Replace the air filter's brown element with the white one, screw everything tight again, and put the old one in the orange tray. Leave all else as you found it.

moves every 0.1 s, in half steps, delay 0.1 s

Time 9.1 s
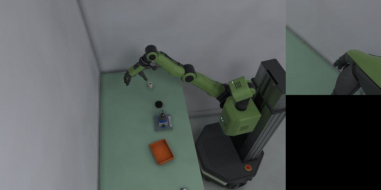C554 R470808500500600500403500478096t515488623i521606624m504606625r487607622e547808511

hold
Rm500498500
Ri498500500m500481499r500489501
Ri496500500m500456485r500458494
Ri495500500m502446462r502437467
Rm502461457r503451448
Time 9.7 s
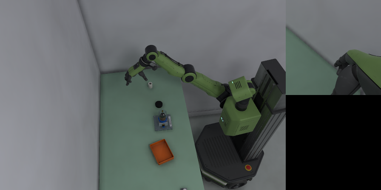C554 R470808500500600500403500478076t515488623i517605624m505552598r489549601e547808511

Ri498500500m502484470r502480459
Rr501497481
Rm500499494r500499493
Rm500500496r500500495
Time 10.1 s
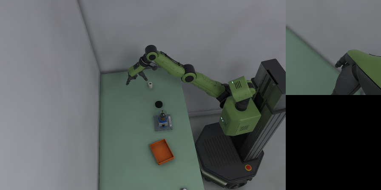C554 R470808500500600500403500478072t515488623i515605624m506544577r490539570e547808511

R500498500r500501496
R500492500e500494500
R500486500e500486500
R500480500e500478500
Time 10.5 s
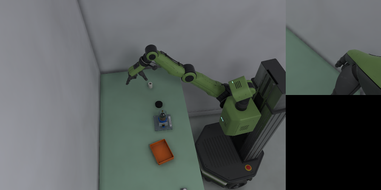C554 R470806500500600500403500478072t515488623i515606624m506544575r490540566e547806511

R500474500e500474500
R500466500e500466500
R500460500e500460500
R499452498e502454499
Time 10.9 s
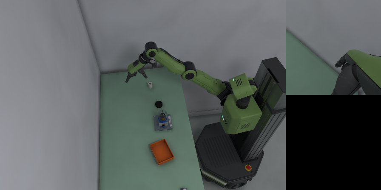C554 R470800500500600500403500478072t515488623i515606624m506544575r490540566e547800511

R500448500e504452501
R500442500e504448501
R498446501e502450501
R498450499e502454499
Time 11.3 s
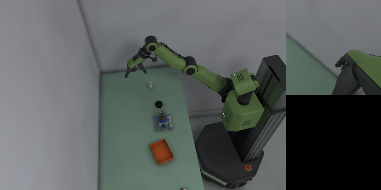C554 R470789500499600500403499478072t515488623i515606624m506544575r490540566e547789511

R498454499e500454500
R498450499e502454499
R498450501e500454500
R498452501e500454500
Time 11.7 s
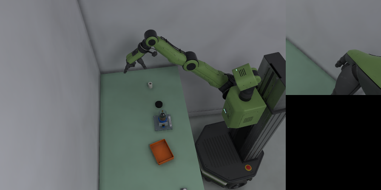C554 R470779500499600500403499478072t515488623i515606624m506544575r490540566e547779511

R498454499e500454500
R498452499e500454500
R498450499e500454500
R498450501e502454499
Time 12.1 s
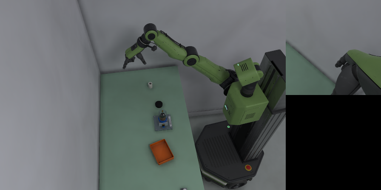C554 R470769500499600500403499478072t515488623i515606624m506544575r490540566e547769511

R498450501e502452501
R498450501e502452501
R498448501e502454499
R498452499e500456500
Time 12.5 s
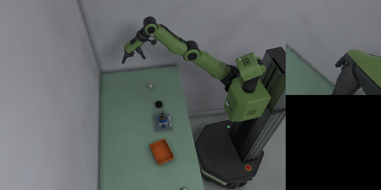C554 R470759500499600500403499478072t515488623i515606624m506544575r490540566e548759511

R498452499e500456500
R498452499e500454500
R498450501e502452499
R498450501e502452499
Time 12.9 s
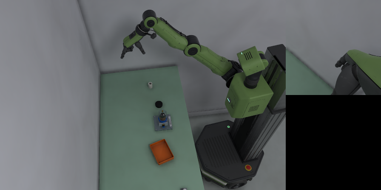C554 R470748500499600500403499478072t515488623i515606624m506544575r490540566e547749511

R498450501e502454499
R498450499e500454500
R498452499e500454500
R498450499e502454499
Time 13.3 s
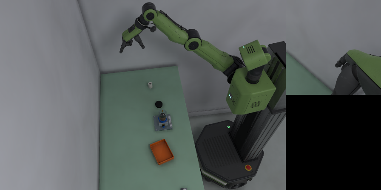C554 R470739500499600500403499478072t515488623i515606624m506544575r490540566e547739511

R498452501e500454500
R498450501e500454500
R498450501e500454500
R498448499e502452499
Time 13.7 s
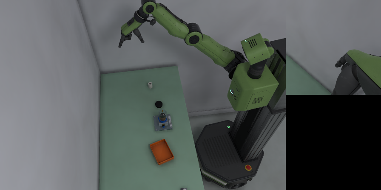C554 R470729500499600500403499478072t515488623i515606624m506544575r490540566e547729511

R499452498e500454500
R499450498e500454500
R498452501e500454500
R498452501e500454500
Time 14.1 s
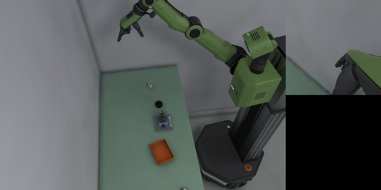C554 R470719500499600500403499478072t515488623i515606624m506544575r490540566e547719511

R498456501e500454500
R498460499e498458499
R498468499e496466499
R500476500e498476499
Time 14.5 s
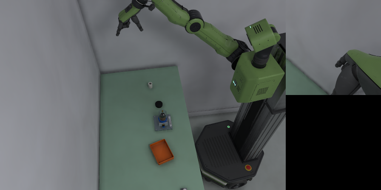C554 R470711500500600500403500478072t515488623i515606624m506544575r490540566e547710511

R500482500e500484500
R502488499
hold
hold
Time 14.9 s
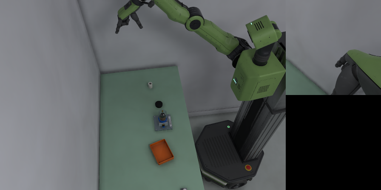C554 R470708500500600500403500478072t515488623i515606624m506544575r490540566e547708511

R500498500
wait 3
R500492500e498492501
R500480500e498482501
R500468500e500468500
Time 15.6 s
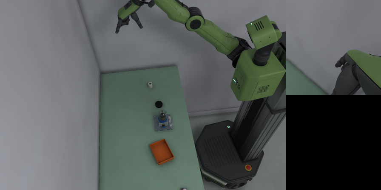C554 R470707500500600500403500478072t515488623i515606624m506544575r490540566e547706511

R500460500e502460499
R500448500e504452501
R500440500e506448500
R499442498e504450501
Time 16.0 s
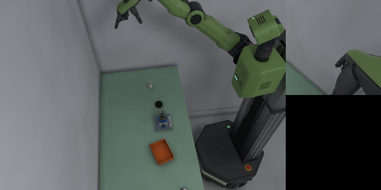C554 R470698500499600500403499478072t515488623i515606624m506544575r490540566e547696511

R499450498e502454499
R498452499e500454500
R496452499e500454500
R498452501e500454500
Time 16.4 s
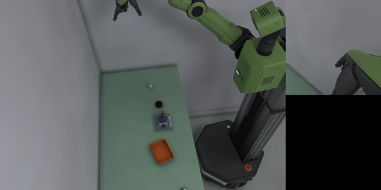C554 R470686500499600500403499478072t515488623i515606624m506544575r490540566e547686511

R498450501e502454499
R498452501e500454500
R498450499e502452499
R498450499e502454499
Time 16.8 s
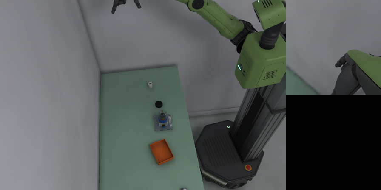C554 R470677500499600500403499478072t515488623i515606624m506544575r490540566e547676511

R498452499e500454500
R498450499e500454500
R498452501e500454500
R498454501e500456500
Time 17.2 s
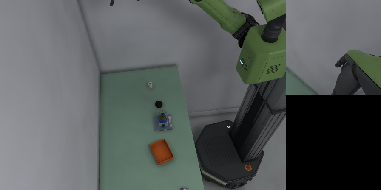C554 R470666500499600500403499478072t515488623i515606624m506544575r490540566e547666511

R498464501e496460499
R499474498e496472499
R499488498e498488499
hold
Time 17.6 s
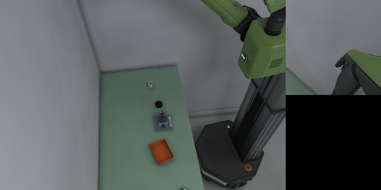C554 R470661500500600500403500478072t515488623i515606624m506544575r490540566e547660511

hold
hold
hold
B500500506
R500498500 B500500518
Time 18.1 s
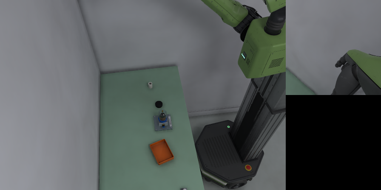C554 R470661500500600500403500478072t515488623i515606624m506544575r490540566e547660510

R499498498 B500500535
R500500494 B500500551
B500500562
R500500492 B500500569
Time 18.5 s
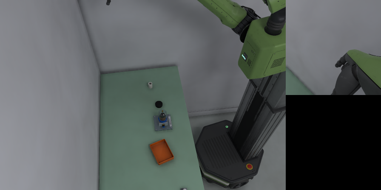C554 R468660481500600500406500467072t515488623i515606624m506544575r490540566e543660498

B500500572
B500500571
B500500564
B500500553
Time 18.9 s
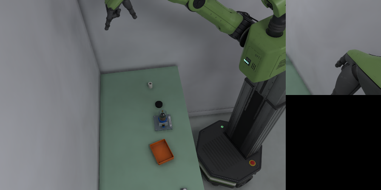C554 R471660446500600500414500448072t515488623i515606624m506544575r490540566e540660478

B500500540
B500500524
R500498506
R498498509
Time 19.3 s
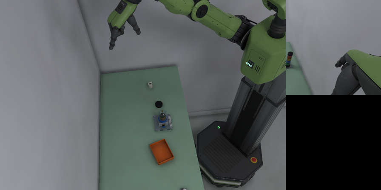C554 R475660428500600500420500440072t515488623i515606624m506544575r490540566e540661470

hold
hold
hold
hold
